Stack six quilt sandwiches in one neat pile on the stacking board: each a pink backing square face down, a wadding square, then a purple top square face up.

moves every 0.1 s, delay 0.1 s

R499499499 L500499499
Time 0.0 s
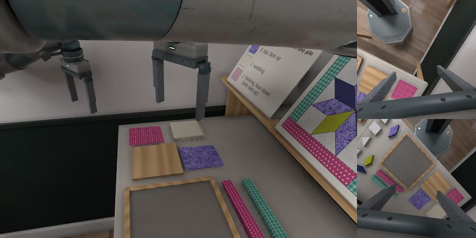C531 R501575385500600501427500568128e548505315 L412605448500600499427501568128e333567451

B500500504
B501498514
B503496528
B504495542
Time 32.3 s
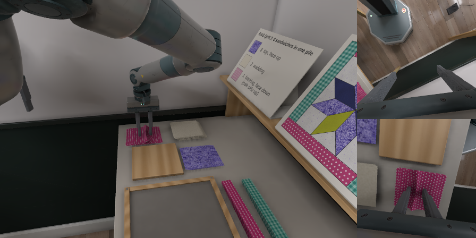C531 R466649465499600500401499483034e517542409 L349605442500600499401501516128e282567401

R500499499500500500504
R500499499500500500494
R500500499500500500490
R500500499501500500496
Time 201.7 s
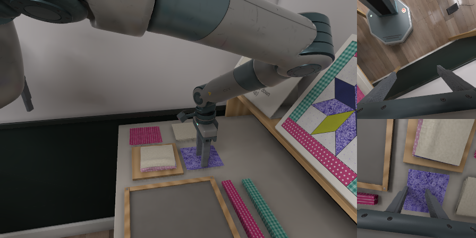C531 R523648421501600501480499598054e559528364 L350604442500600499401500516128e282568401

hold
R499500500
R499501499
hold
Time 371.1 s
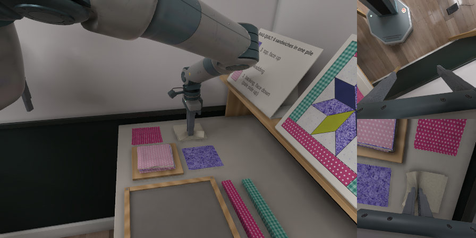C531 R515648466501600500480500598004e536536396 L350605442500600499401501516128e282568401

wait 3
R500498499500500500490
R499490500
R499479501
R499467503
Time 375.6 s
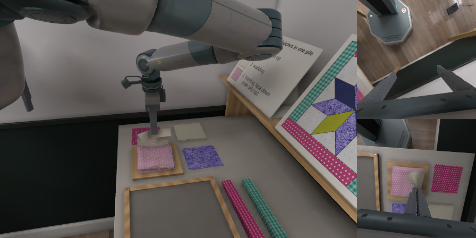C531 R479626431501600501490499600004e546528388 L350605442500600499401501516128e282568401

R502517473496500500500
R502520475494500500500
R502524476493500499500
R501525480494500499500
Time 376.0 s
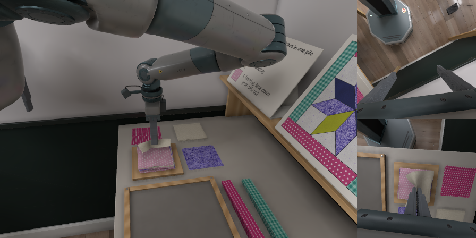C531 R480632423501600496490504599004e547531386 L350605442500600499401501516128e282568401

R501524485
R501522489
R501520492501501500500
R500515494504501500500
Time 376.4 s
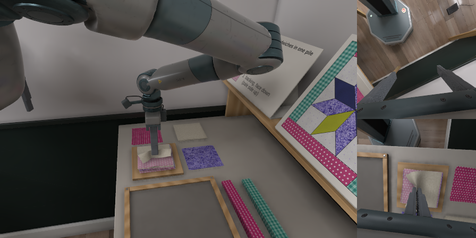C531 R480640419502600493490507599004e545535385 L350605442500600499401501516128e282568401

R500510497506500501500
R500505499506500501500
hold
hold
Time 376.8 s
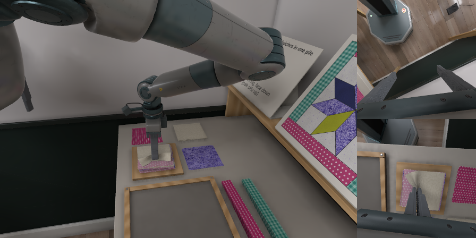C531 R480643418501600499490501600004e546537382 L350604442500600499401501516128e282568401

R499499499
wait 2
R500499499
hold
R500499499501500500500
R501499500502500500500
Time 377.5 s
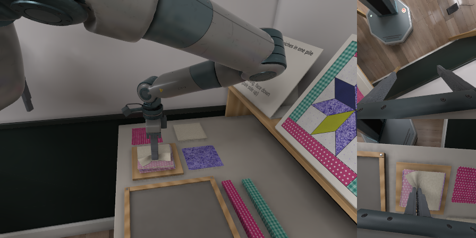C531 R480643418501600499490501600004e547537382 L350605442500600499401501516128e282568401

hold
hold
hold
hold
hold
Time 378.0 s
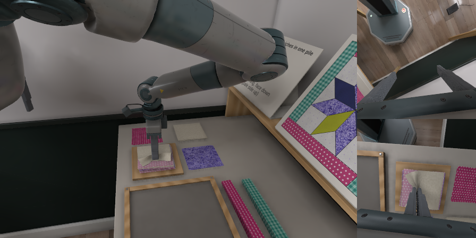C531 R480643418501600501490499600004e547537381 L350605442500600499401501516128e282568401

R500500499
hold
hold
R500500499
hold
R500501499
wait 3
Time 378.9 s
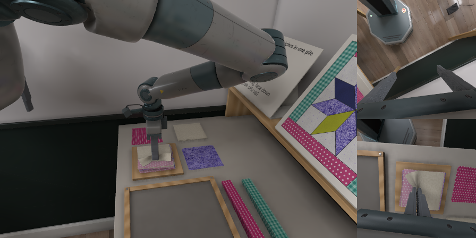C531 R480643418501600501490499600004e547537381 L350605442500600499401501516128e282568401

R500500499
R500501499
hold
R500499499
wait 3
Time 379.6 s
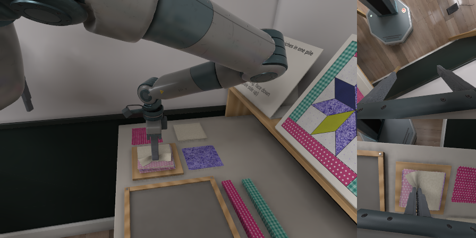C531 R480643418501600501490499600004e547537381 L350605442500600499401501516128e282568401

hold
hold
R500500499500500500514
R500500498500500500506
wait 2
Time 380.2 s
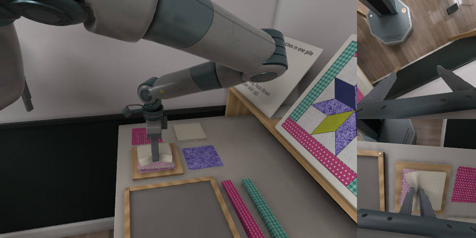C531 R480643418501600501490499600009e547537381 L350605442500600499401501516128e282568401

R500500498500500500503
R500500497500500500507
hold
R500500497500500500504
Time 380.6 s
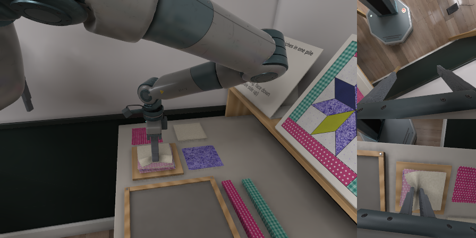C531 R480643418501600501490499600016e547538381 L350605442500600499401501516128e282568401

R500500497
R500500497500500500503
R500500497
R500500497500500500504
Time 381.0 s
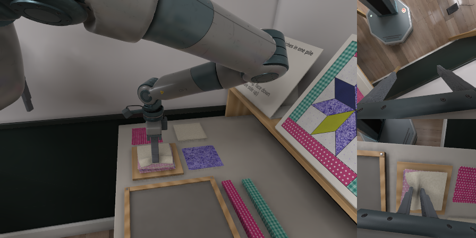C531 R480643417501600501490499600023e547538380 L350605442500600499401501516128e282568401

R500500497
R500499497500500500504
R500500497
R500500497500500500504
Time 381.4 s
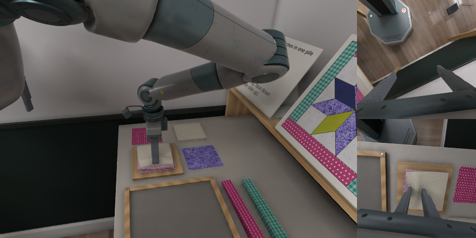C531 R480643416501600501490499600031e548538380 L350605442500600499401501516128e282568401

R500500497
R500499497
hold
hold
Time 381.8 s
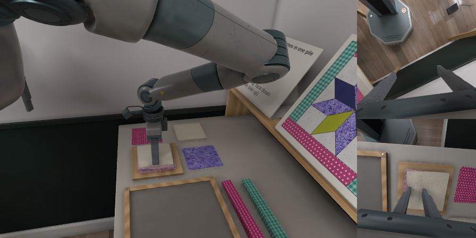C531 R480643416500600501490499600034e548538380 L350605442500600499401501516128e282568401

hold
R500500499500500500505
hold
R500500499500500500495
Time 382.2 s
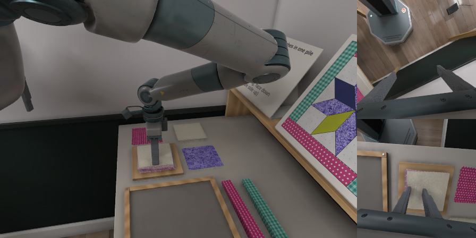C531 R480643416500600501490500600039e548538379 L350605442500600499401501516128e282568401

hold
hold
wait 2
R500499499501500500504
R500499498501500500507
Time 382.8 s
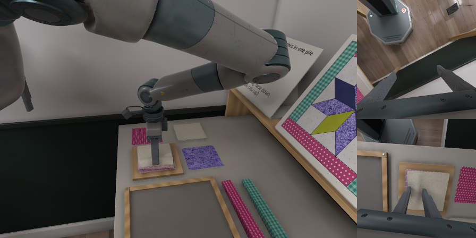C531 R480643416500600501490500600034e548538379 L350605442500600499401501516128e282568401

hold
R500500498
R500500498
hold
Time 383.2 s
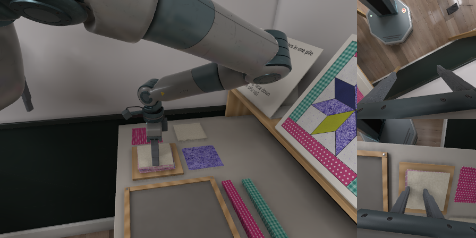C531 R481643415500600501490499600041e548538379 L350605442500600499401501516128e282568401

hold
R505490498499498500513
R512481498499496499500
R527476502499493499500
R541479506500492500500
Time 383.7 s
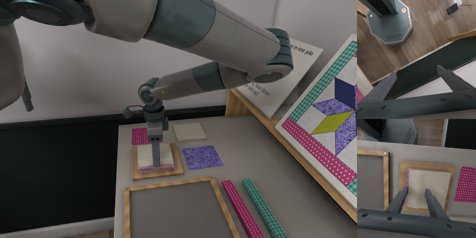C531 R482640415501600501488499599054e550534377 L350605442500600499401501516128e282568401

R554489508500493500500
R562498509
R565506508e516482476
R565511507
